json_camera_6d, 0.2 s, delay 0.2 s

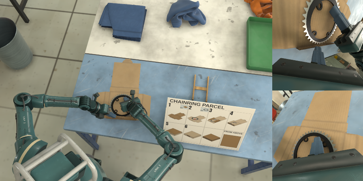R -64 52 1551, -33 -29 90, 92 -30 24, 0. L -131 147 1484, 66 38 65, 74 -20 -64, 0. Base. Camera 1455, -5 -40 -92
{"right": {"position": [-0.064, 0.052, 1.551], "rotation": [-0.200, -0.909, -0.365, 0.923, -0.300, 0.241], "gripper": 0.000}, "left": {"position": [-0.131, 0.147, 1.484], "rotation": [0.115, -0.901, 0.418, 0.743, -0.201, -0.638], "gripper": 0.000}, "base": [0.000, 0.000, 0.000]}

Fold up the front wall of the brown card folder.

{"right": {"position": [-0.062, 0.058, 1.562], "rotation": [-0.207, -0.921, -0.329, 0.926, -0.292, 0.237], "gripper": 0.000}, "left": {"position": [-0.152, 0.141, 1.466], "rotation": [0.072, -0.930, 0.360, 0.777, -0.174, -0.605], "gripper": 0.015}, "base": [0.000, 0.000, 0.000]}
